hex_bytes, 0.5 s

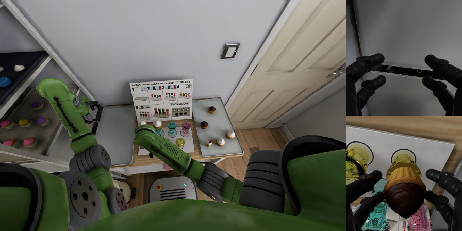R -134 686 251, -8 97 25, -97 -2 -23, 61, tips 19 -39 146, 18 39 147, -18 39 147, -18 -39 147. L -448 552 367, -2 98 21, 9 21 -97, 57, tips 18 36 147, 18 -36 147, -18 -36 147, -18 36 147. Base. Camera 781, 0 84 55, 100 0 0

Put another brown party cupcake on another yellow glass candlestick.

7D58047488008008007BF8007E98008008118018008148008007E78008008008008008008008D2800800800800800800800800800800800800800800800
